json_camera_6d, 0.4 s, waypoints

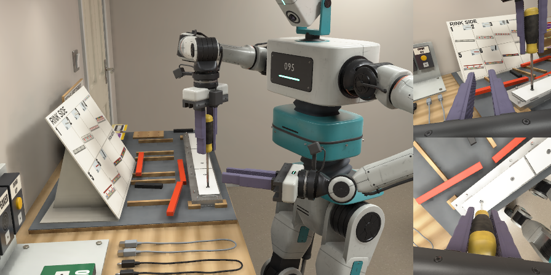R 0 27 1257, 1 96 28, 66 -22 72, 29. L 54 90 1115, -94 -8 33, 34 -27 90, 24. Base. Camera 531, -1 -96 -28
{"right": {"position": [0.000, 0.027, 1.257], "rotation": [-0.751, -0.180, 0.635, 0.660, -0.219, 0.719], "gripper": 0.029}, "left": {"position": [0.054, 0.090, 1.115], "rotation": [-0.014, -0.960, -0.281, 0.338, -0.269, 0.902], "gripper": 0.024}, "base": [0.000, 0.000, 0.000]}

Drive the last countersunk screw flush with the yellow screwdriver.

{"right": {"position": [-0.001, 0.023, 1.255], "rotation": [-0.902, -0.113, 0.417, 0.432, -0.256, 0.865], "gripper": 0.019}, "left": {"position": [0.054, 0.090, 1.115], "rotation": [-0.014, -0.960, -0.280, 0.338, -0.268, 0.902], "gripper": 0.024}, "base": [0.000, 0.000, 0.000]}
